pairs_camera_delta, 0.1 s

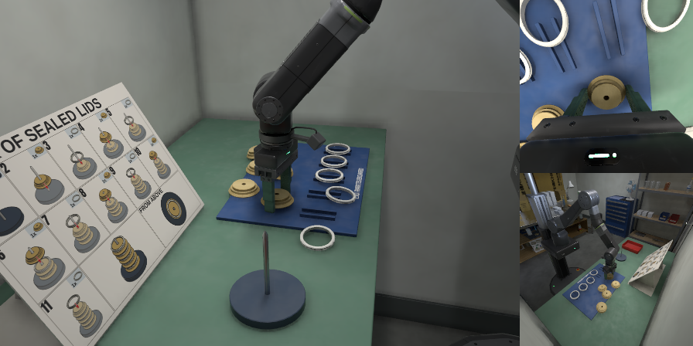R 38 52 903, 4 90 44, -45 40 -80, 69. Base. Camera 1226, -4 -90 -44

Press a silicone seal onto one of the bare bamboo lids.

position x=+0 y=+0 z=+0 grip=+11 | base forward=+0 left=+0 turn_left=+0.0
